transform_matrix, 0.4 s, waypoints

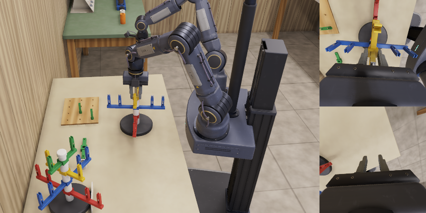R 455 -306 152, 0 0 -100, -16 -99 0, 33. L 417 69 178, 0 0 -100, -99 -12 0, 27. Base. Camera 164 1361 1071, 9 -81 -59, -99 -13 3
right matrix: 0.988 -0.157 0.001 0.455 -0.157 -0.988 0.004 -0.306 0.000 -0.004 -1.000 0.152; gripper: 0.033
left matrix: 0.125 -0.992 0.003 0.417 -0.992 -0.125 -0.003 0.069 0.004 -0.002 -1.000 0.178; gripper: 0.027
base: 0.000 0.000 0.000

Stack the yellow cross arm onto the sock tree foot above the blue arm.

right matrix: 0.988 -0.157 0.000 0.455 -0.157 -0.988 0.003 -0.306 0.000 -0.003 -1.000 0.152
left matrix: 0.125 -0.992 0.002 0.417 -0.992 -0.125 -0.003 0.070 0.003 -0.002 -1.000 0.176; gripper: 0.048
